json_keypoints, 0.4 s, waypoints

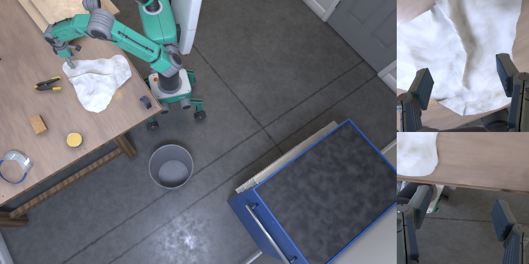R 342 -115 947, 0 0 -100, 25 -97 0, 71. L 543 53 955, 0 0 -100, -2 -100 0, 73. Base. Camera 124 1041 2225, -13 -30 -95, -97 25 5
{"right": {"points": [341.9, -114.9, 1066.5, 330.8, -71.5, 946.3, 353.1, -159.3, 946.7]}, "left": {"points": [543.4, 53.2, 1074.7, 541.9, 6.9, 954.6, 543.8, 100.0, 954.8]}, "base": [0.0, 0.0, 0.000]}

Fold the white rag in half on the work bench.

{"right": {"points": [329.9, -65.8, 1012.5, 316.2, -36.5, 892.5, 344.0, -94.4, 892.4]}, "left": {"points": [584.0, -22.8, 1021.6, 582.3, -57.3, 901.6, 584.8, 12.1, 901.6]}, "base": [0.1, 0.2, 0.000]}
